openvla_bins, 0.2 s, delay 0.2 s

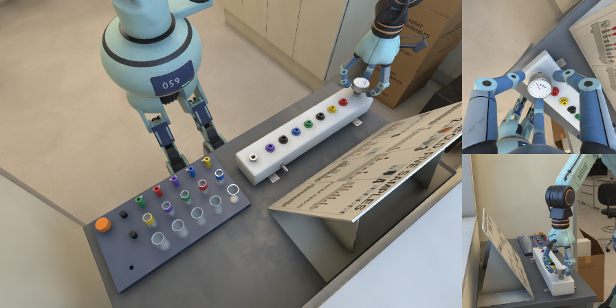R 346 -187 719, 6 55 83, -59 69 -42, 52, tips 0 -34 146, 30 17 147, -29 17 147. Base. Camera 592, -5 -55 -83

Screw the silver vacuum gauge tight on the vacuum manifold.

127 128 128 123 82 58 93 128 128 128 128 128 128 128 128 128 128 128 128
